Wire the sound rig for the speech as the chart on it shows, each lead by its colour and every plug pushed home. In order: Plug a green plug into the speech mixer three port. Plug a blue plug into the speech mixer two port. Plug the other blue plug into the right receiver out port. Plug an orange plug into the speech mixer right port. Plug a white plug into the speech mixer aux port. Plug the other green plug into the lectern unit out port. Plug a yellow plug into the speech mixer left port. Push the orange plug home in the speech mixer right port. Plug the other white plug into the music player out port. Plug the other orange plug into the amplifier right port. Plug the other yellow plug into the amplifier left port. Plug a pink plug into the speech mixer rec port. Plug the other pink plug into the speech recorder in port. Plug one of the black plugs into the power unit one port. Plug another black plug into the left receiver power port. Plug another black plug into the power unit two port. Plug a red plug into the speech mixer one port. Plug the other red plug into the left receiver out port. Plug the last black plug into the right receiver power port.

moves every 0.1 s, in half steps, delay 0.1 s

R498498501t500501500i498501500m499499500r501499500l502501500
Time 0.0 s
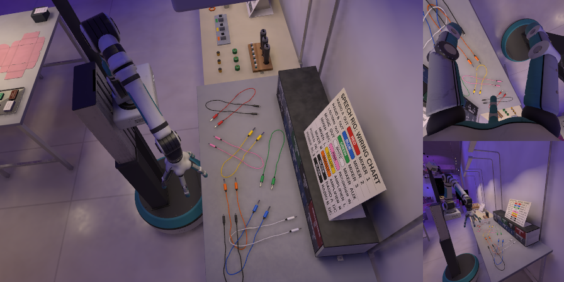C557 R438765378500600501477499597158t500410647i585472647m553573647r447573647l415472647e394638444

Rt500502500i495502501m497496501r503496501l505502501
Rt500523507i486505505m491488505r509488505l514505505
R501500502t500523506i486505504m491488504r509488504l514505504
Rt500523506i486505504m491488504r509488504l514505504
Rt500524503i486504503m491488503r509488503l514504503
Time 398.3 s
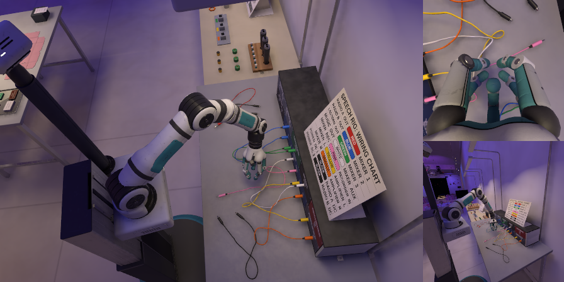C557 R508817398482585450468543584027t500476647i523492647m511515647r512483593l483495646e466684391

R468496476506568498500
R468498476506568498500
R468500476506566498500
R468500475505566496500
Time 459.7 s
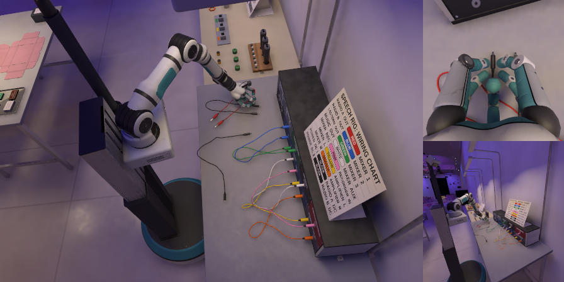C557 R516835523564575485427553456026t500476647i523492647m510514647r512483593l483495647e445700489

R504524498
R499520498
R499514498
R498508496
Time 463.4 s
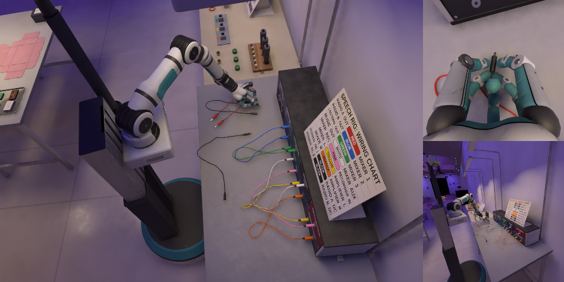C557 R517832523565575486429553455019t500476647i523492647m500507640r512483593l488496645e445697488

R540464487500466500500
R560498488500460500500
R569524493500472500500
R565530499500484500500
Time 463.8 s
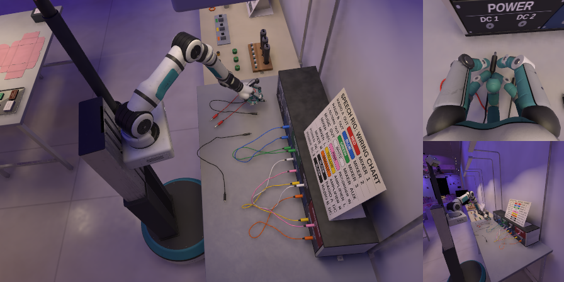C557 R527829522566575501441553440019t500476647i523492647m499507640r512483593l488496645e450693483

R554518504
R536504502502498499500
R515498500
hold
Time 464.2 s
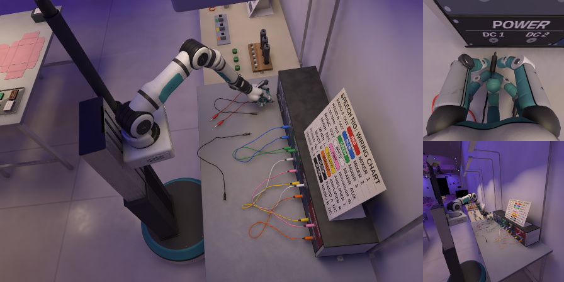C557 R537832523566575504443553437019t500476647i523492647m499507640r512483593l488496645e456700480

hold
hold
R505494496501490497500
R512492493500480494500
R513492490500478494500
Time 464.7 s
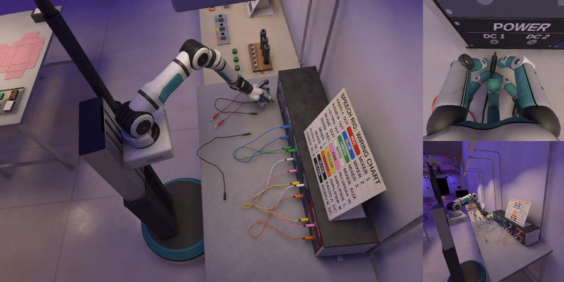C557 R538832523567574508448554434019t500476647i523492647m499507640r512483593l488496645e457699478

R512494493500480496500
R511496495501488497500
R510498498
R508498499
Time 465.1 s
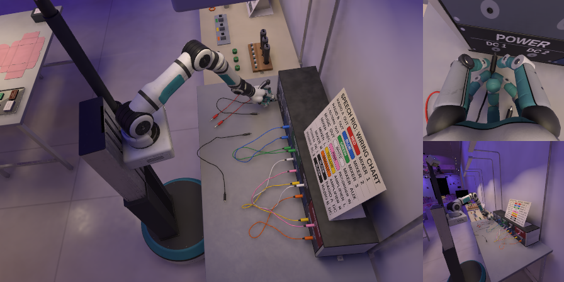C557 R541831522568572515457555429019t500476647i523492647m499507640r512483593l488496645e459699476

R506498498
R506498498
R506496500
R504496498
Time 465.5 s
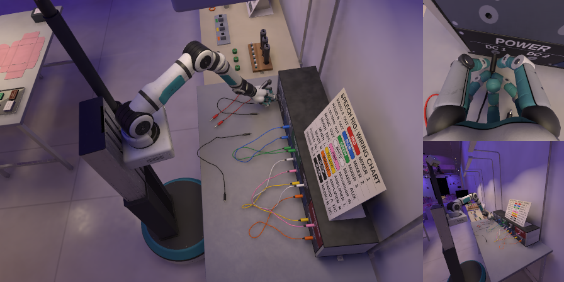C557 R543831522568572515457555429019t500476647i523492647m499507639r512483593l488496645e460700476

hold
hold
hold
R504496498
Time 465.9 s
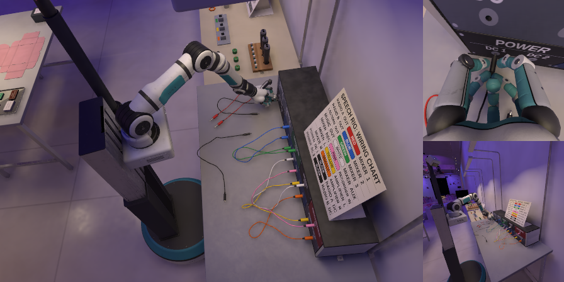C557 R543831522567572515457555429019t500476647i523492647m498507639r512483593l487497645e460700476

R506496498
R507496497
R507496497
R507496497
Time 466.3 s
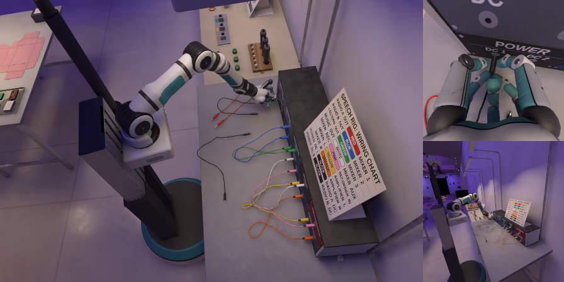C557 R544831522567572515457555428020t500476647i523492647m497508639r512483593l487497645e460700476

hold
hold
hold
hold
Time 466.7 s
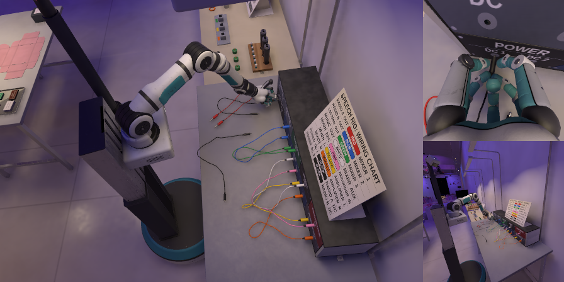C557 R544831522567572515457555428020t500476647i523492647m497508639r512483593l486497645e460700475

Rm504505500l494498500
hold
hold
Rm505505501l494497500
Rm510507505l496498501
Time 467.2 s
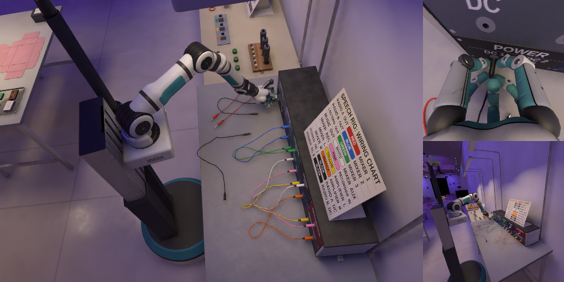C557 R545831522568572515457555429023t500476647i523492647m501512639r512483593l481496645e461700475

Rm511506506l498498501
Rm508503505
Rm504501503
Rm502500502
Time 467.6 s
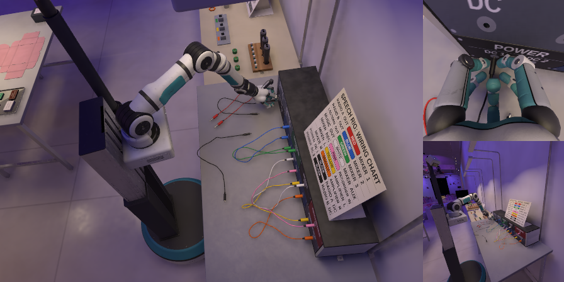C557 R545831522568572515457555429029t500475647i523492647m512518646r512483593l478494646e460700475

hold
Rm501500501
hold
R497498499
R491500499501508502500
R483504501500518504500
R478508500500522504500
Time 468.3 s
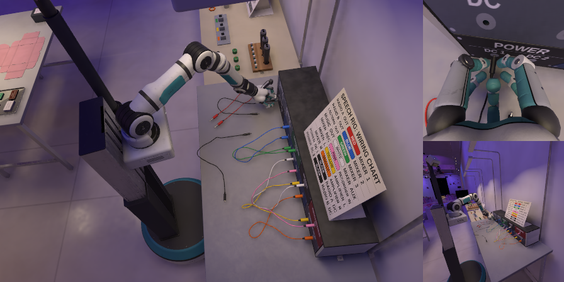C557 R544831522567573512453555431029t500475647i523492647m513518646r512483593l478494646e460701476

R478508500500520504500
R487504499502512504500
R495500498501506502500
hold
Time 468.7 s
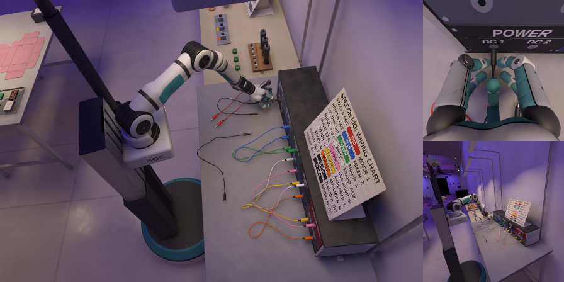C557 R540833523566575504443554437029t500475647i523492647m513518646r512483593l478494646e457702479

hold
Rm497495500l506501500
Rm495492498l509502498
Rm495492497l509502497
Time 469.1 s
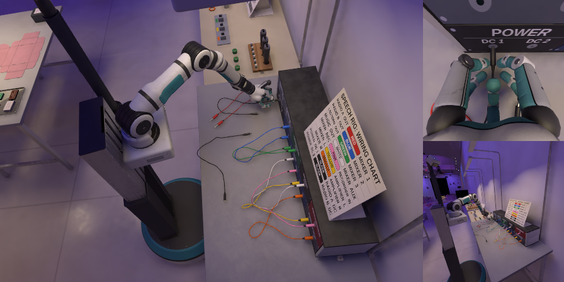C557 R540833523566575504443553437028t500475647i523492647m512517647r512483593l480494647e457702479

Rm494491496l510503496
Rm494492495l509503496
Rm494492496l509503496
Rm494492495l509503496
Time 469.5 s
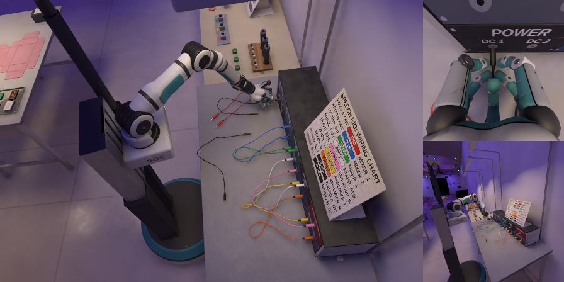C557 R540833523566575504443553437020t500476647i523492647m505506642r512483593l492497642e457702479

Rm494493495l509503495
Rm494492494
Rm493492494l509504494
Rl509504494
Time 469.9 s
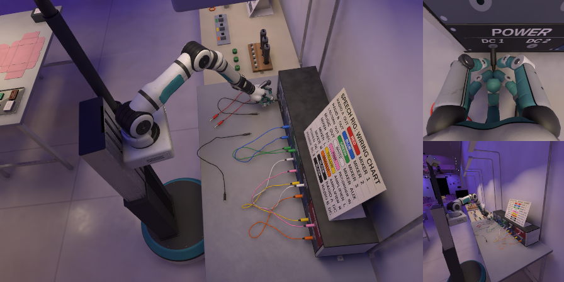C557 R540833523566575504443553437019t500476647i523492647m505505642r512483593l493497642e457702479

hold
R501496497m493492493l509504494
R506496500m492492493
R513498501
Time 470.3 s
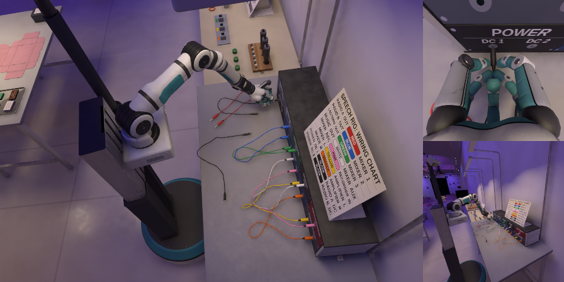C557 R541833523566575504443553437019t500476647i523492647m505505642r512483593l493497642e458703479

R517498499m492491492
R519496499
R522494500m494490492l511502493
R525494498
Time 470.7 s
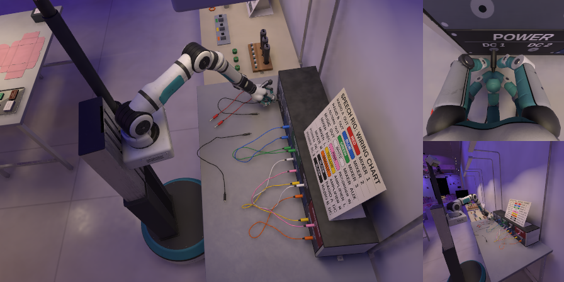C557 R543833523566575504443553437019t500476647i523492647m501506642r512483593l492499642e458704479

R523496497
R523496499
hold
R518498497501500497500
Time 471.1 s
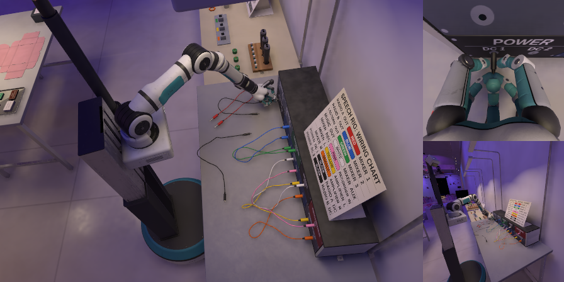C557 R544833523565576504443553437021t500476647i523492647m499509642r512483593l491502642e459705478

R507496495
R493496494
R494498496
Rm494490493l511502494
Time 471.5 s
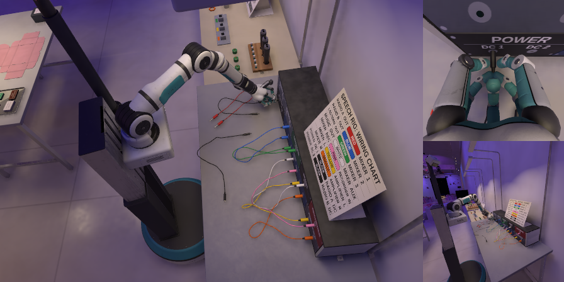C557 R543833523566575504443553437018t500476647i523492647m502506641r512483593l493498642e458703478

Rl510504494
Rm492492493
Rm504505500l494498500
hold
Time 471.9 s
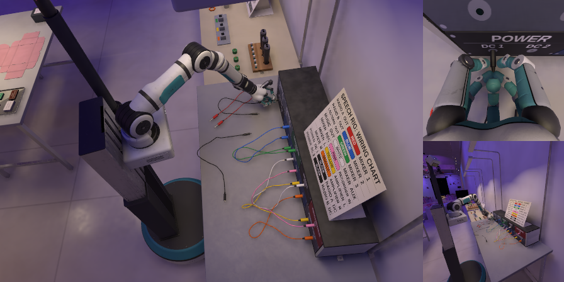C557 R543833523566575504444553437019t500476647i523492647m502506642r512483593l493498642e458703479

Rm504504500l495497500
Rm504505501l495497500
Rm506506504l492497503
Rm505505504l494498504
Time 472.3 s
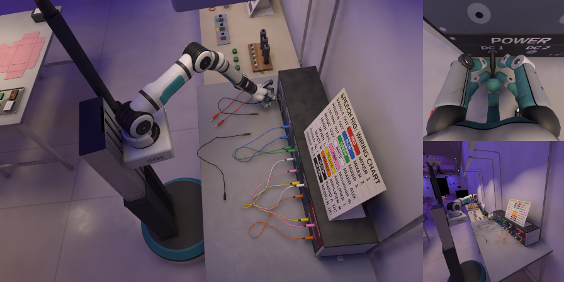C557 R543833523566575504444554437024t500476647i523492647m508512643r512483593l486495642e458703478

Rm503502503l498500503
Rm501501502l500500502
Rm500500501l501500501
Rl500500501
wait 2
R488484498
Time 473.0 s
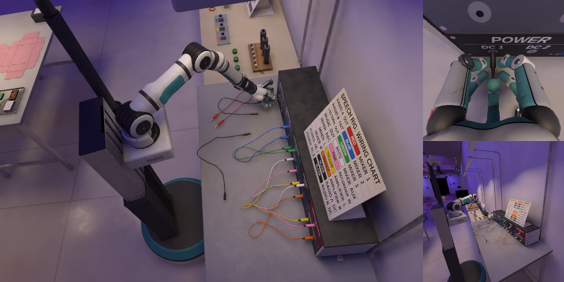C557 R543833523566575504444554437027t500476647i523492647m511515646r512483593l482494646e458703479

R475468497
R449452493
R423446487500504500500
R405454481500510500500
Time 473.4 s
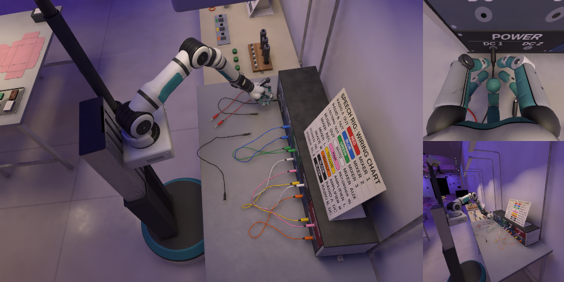C557 R537827522566575505444554437027t500476647i523492647m511515646r512483593l482494646e455696479

R396474474500516500500
R389488468498520501500
R388496466498522501500
R395504466500520500500
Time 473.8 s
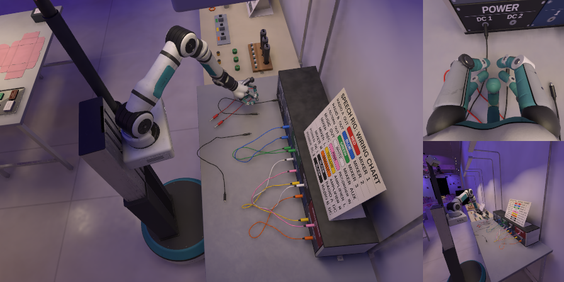C557 R512820517566575496436554445027t500476647i523492647m511515646r512483593l482494646e442682483

R408514467500518500500
R448528474
R489538483498504501500
R505526491
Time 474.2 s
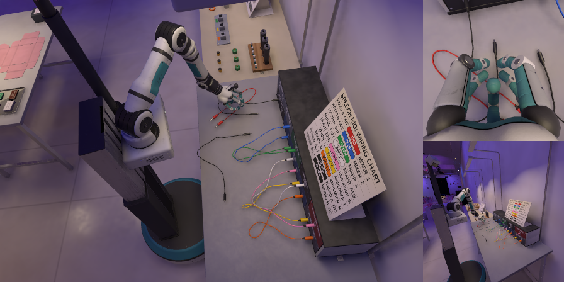C557 R497825511566574490431554451027t500476647i523492647m511515646r512483593l482494646e438684487

hold
hold
hold
hold
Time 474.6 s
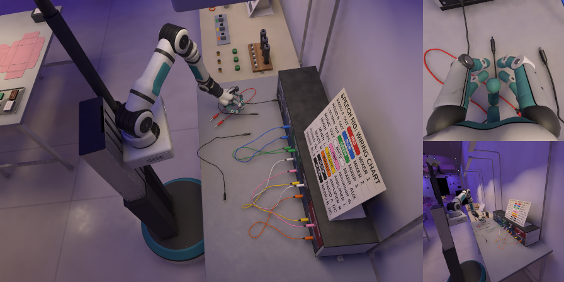C557 R497827510566575489431554451027t500476647i523492647m511515646r512483593l482494646e438685488

R516504496500498500500
R536510492500494500500
R551518487500494500500
R561524485502494499500
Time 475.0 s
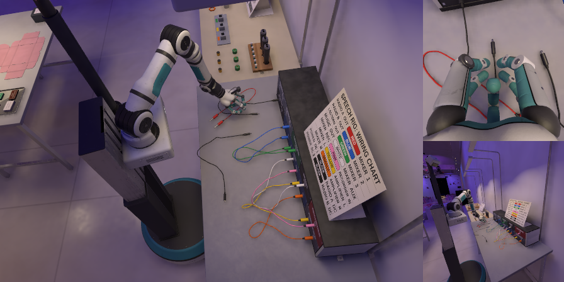C557 R501829510566575490432553450027t500476647i523492647m511515646r512483593l482494646e441686487

R550528490502494499500
R532528493500494500500
R516526496500492500500
R505524496
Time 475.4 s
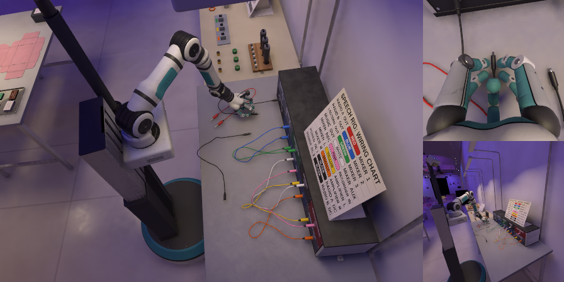C557 R512835508566575493434553447027t500476647i523492647m511515646r512483593l482494646e448693484

R498520496502496499500
R497514497
R499508498500500500500
R499506498m499502501l499502501
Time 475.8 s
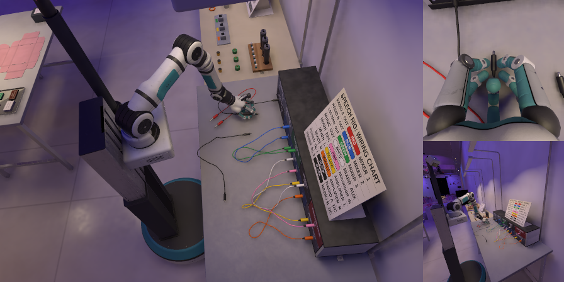C557 R513840508566575496436554445026t500476647i523492647m511514646r512483593l484493646e450697484

Rm498504503l496503502
Rm496506502l495505503
Rm495508503l492507503
Rm495511503l491508503
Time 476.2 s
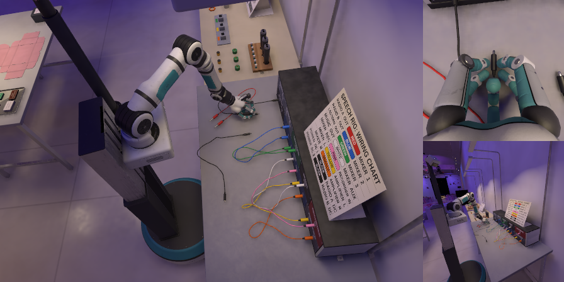C557 R513840508566575495436554445025t500476647i523492647m511512646r512483593l485494646e450697485

Rm491499500l504508500
Rm489492493l511507493
hold
Rm495497496l504503496
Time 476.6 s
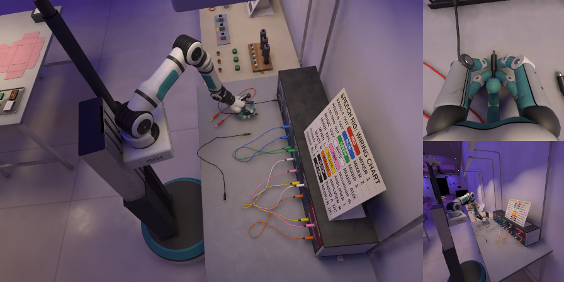C557 R513840508566575495436553445021t500476647i523492647m505507643r512483593l491497643e450698485

Rm497502500l499503500
Rm496502500
Rl500504500
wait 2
Rm495499498l503504498
Rm493497496l505505496
Rm492496495l506505495
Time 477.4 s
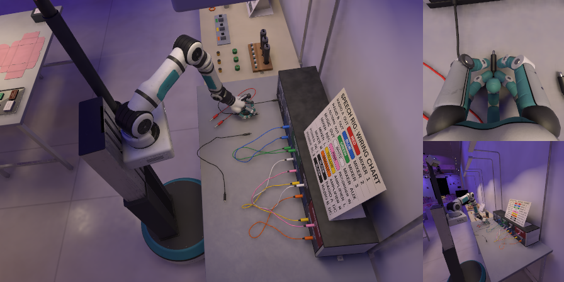C557 R513840508566575495436554445021t500476647i523492647m505508643r512483593l491498643e450698485

Rm492495495l507506495
Rm491495494l508506494
R497498499
R497496499m491495494
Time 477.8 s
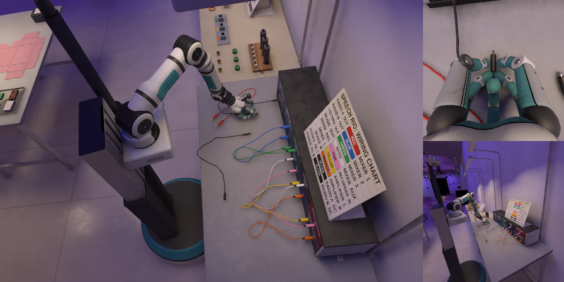C557 R513840508566575495436553445020t500476647i523492647m505507643r512483593l491498643e450698485

R499494498
hold
R498494496
hold
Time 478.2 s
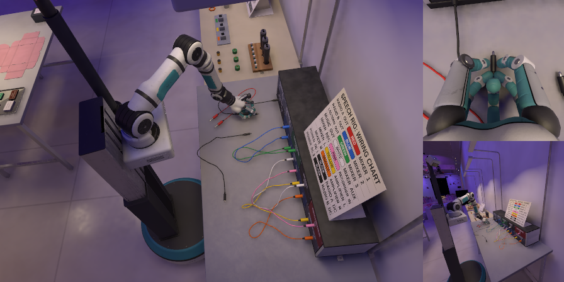C557 R513840508566575495436553445020t500476647i523492647m504508643r512483593l491499643e450697484

R499492498
R499488498
R499478498
R499464498
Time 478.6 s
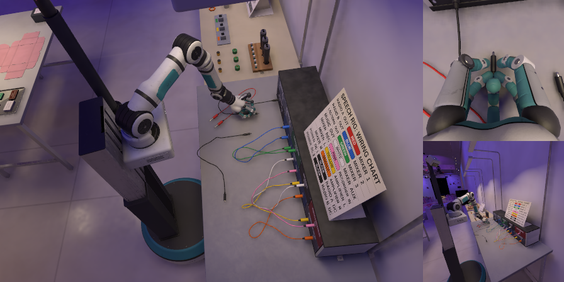C557 R513837508566575495436553445020t500476647i523492647m504508643r512483593l491499643e449695484

R498438505500498500500
R495418519500496500500
R494414542500492500500
R493420561500490500500
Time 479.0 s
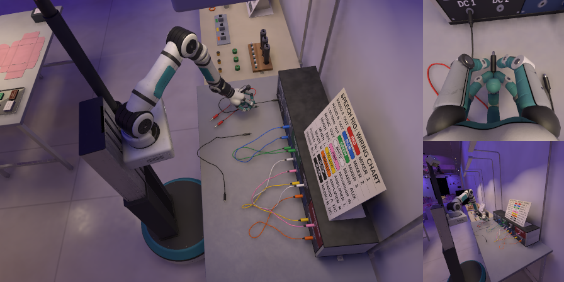C557 R512822513566575498438554443020t500476647i523492647m504508643r512483593l491499643e445682481

R499424574500488500500
R509430574500488500500
R542452554500490500500
R573476530500494500500
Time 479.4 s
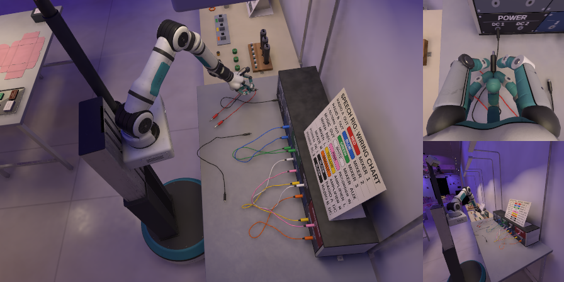C557 R516808529566575503443553438020t500476647i523492647m504508643r512483593l491499643e441676480

R574492512
R554494505
R527496502
hold
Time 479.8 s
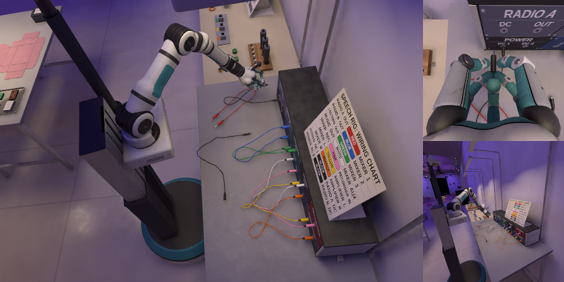C557 R529807531566575504443553437020t500476647i523492647m504508643r512483593l491499643e446680479

hold
hold
R510500492501500502500
R522504486502500504500
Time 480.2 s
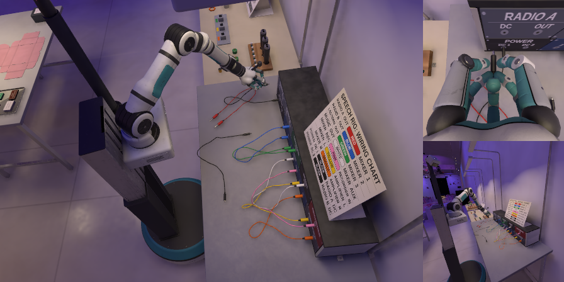C557 R529807531566575504443553437020t500476647i523492647m504508643r512483593l491499643e447681479

R535508479500498504500
R540508477500498506500
R536506478500500506500
R525504483500500504500
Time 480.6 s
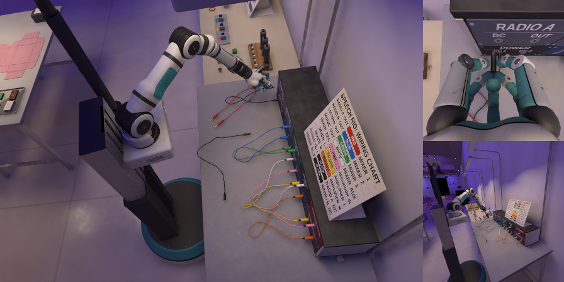C557 R538809527562578504441550437020t500476647i523492647m504508643r512483593l491499643e452683476

R514502488
R508500494501500502500
R509500496
R509498496
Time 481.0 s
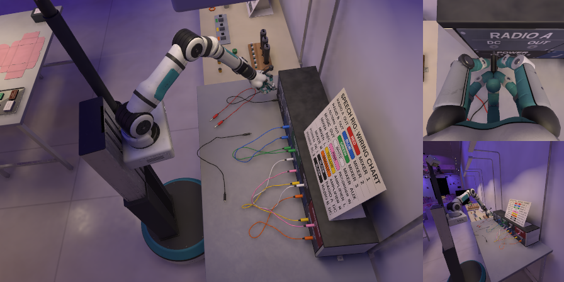C557 R541810526561579504440549437020t500476647i523492647m504508643r512483593l491499643e454685475

R509496496
R507496497
R506498498
R504498498
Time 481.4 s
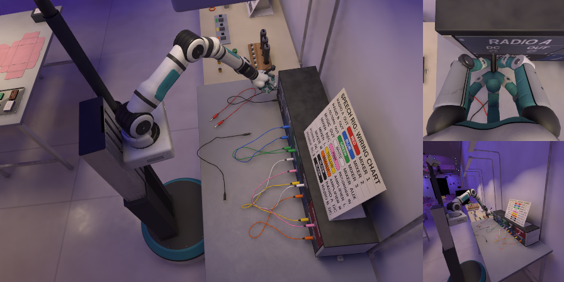C557 R543810525561579504440549437020t500476647i523492647m502508642r512483593l491500642e454685475

R503498497m493494494
Rm493493494
Rl509503494
hold
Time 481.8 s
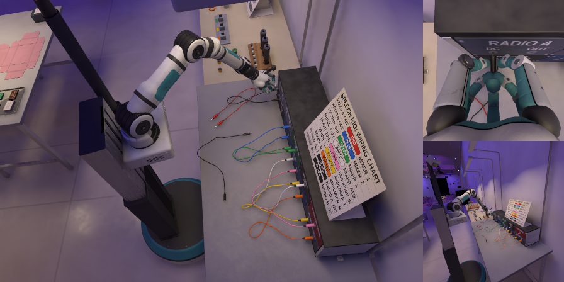C557 R543810525561579504440549437020t500476647i523492647m502509642r512483593l491500643e455686474

hold
R502496499
R506496500
R508496499
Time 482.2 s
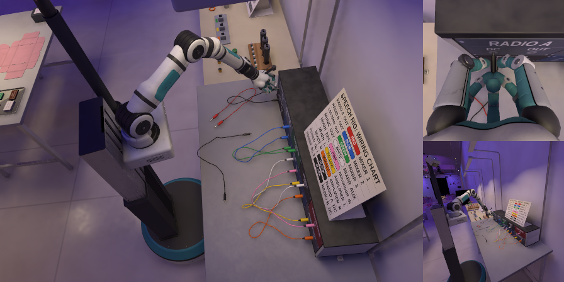C557 R543810526561579504440549437021t500476647i523492647m501509643r512483593l490501643e455686474

R507494497
R506494498
hold
hold
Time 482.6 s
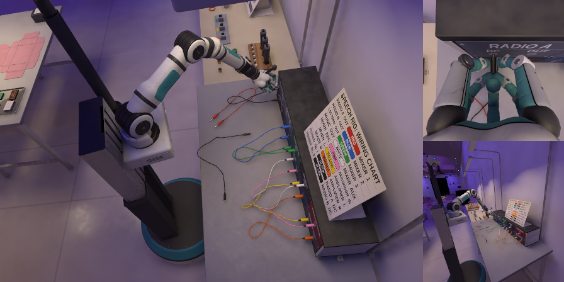C557 R544810526561579504440549437021t500476647i523492647m500510643r512483593l489501643e455686474

Rm504505500l494498500
hold
hold
Rm505504500l495497500
Rm508505502l493495502
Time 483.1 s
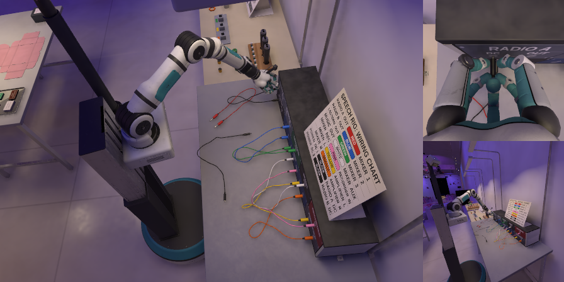C557 R545810526561579504440549437024t500476647i523492647m504515642r512483593l484500643e455686474

Rm508505504l494494503
Rm506503504
hold
Rm502499501l500499501
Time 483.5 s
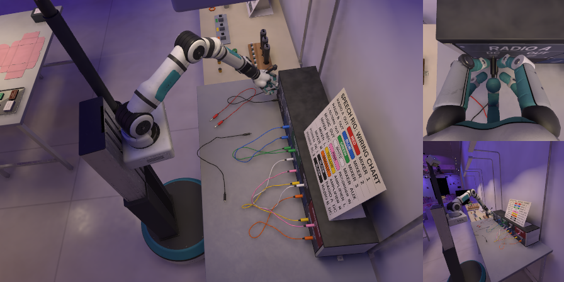C557 R545810526561579504440549437030t500476647i523492647m512519646r512483593l478494645e455686474

hold
hold
R490504496500500496500l500500501
R481508495501500491500
R478510498501500491500
